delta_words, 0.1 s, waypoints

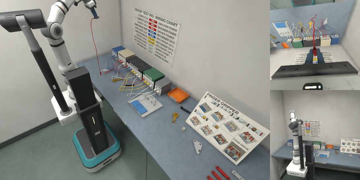R -302 370 1236, 28 94 20, -59 0 81, 13. Base. Camera 1015, 0 68 73, 100 -1 0

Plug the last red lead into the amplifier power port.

R right 1 near 1 tipaway 0 close 13 B528500500
